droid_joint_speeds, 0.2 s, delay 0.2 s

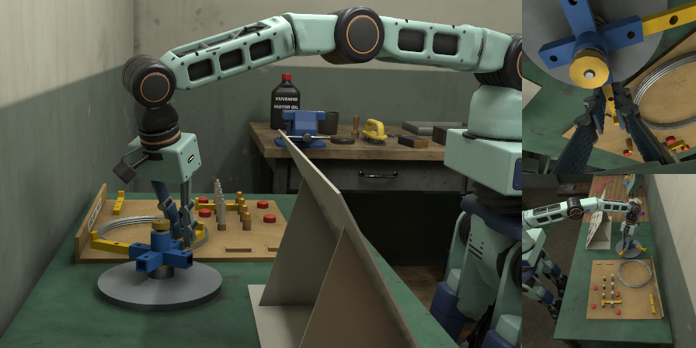R joints -16 79 5 29 -18 88 -39, 650 121 925, -19 -30 -93, 86 -51 -1, 13. Torso joints 455. Base. Camera 640 1147 1249, -12 -97 -21, -99 11 4

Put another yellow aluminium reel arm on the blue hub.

[0.00, -0.13, 0.02, 0.24, -0.16, -0.28, -0.55, 0.95, 0.000, 0.000, 0.000, 0.00]
